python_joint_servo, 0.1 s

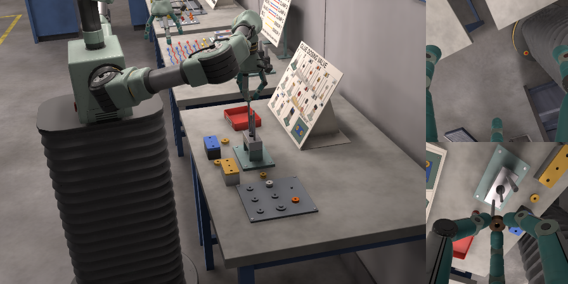R joints 110 37 -95 100 -112 116 28, 488 -184 225, 0 0 -100, -100 8 0, 18, tips 0 -17 146, 15 9 146, -14 8 146. L joints -3 125 28 123 -82 106 -82, 304 336 324, 0 0 -100, 0 -100 0, 142, tips 0 82 147, 71 -41 147, -71 -41 147. Torso joints 355. Base. Camera 21 -1684 864, 19 87 -45, 97 -25 -7
right.servo_j([1.921, 0.653, -1.658, 1.741, -1.954, 2.025, 0.491])
right.gripper.move(0.018)
right.move_thumb(0.000, -0.017, 0.146)
right.move_index(0.015, 0.009, 0.146)
right.move_middle(-0.014, 0.008, 0.146)
left.servo_j([-0.053, 2.189, 0.487, 2.145, -1.430, 1.859, -1.423])
left.gripper.move(0.142)
left.move_thumb(0.000, 0.082, 0.147)
left.move_index(0.071, -0.041, 0.147)
left.move_middle(-0.071, -0.041, 0.147)
torso.move(0.355)
base.move(0.000, 0.000, 0.000)

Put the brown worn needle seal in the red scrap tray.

right.servo_j([1.913, 0.517, -1.634, 1.665, -1.943, 2.026, 0.540])
right.gripper.move(0.003)
right.move_thumb(0.000, -0.012, 0.144)
right.move_index(0.007, 0.004, 0.142)
right.move_middle(-0.007, 0.004, 0.143)
left.servo_j([-0.053, 2.188, 0.486, 2.144, -1.431, 1.859, -1.424])
